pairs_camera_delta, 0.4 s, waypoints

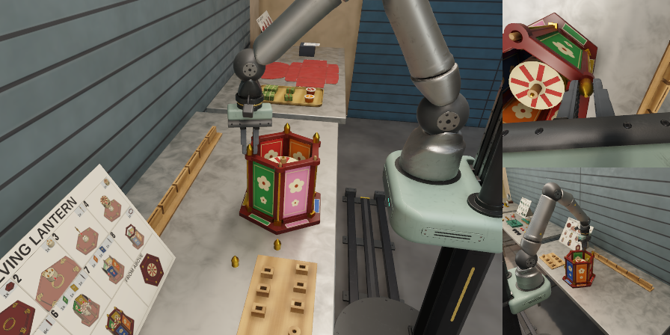R -4 -50 1012, 0 86 51, -100 3 -5, 18. Base. Camera 1514, 0 -86 -52

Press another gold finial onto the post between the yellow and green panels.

position x=+1 y=+3 z=+3 grip=+21 | base forward=+0 left=+0 turn_left=+0.0
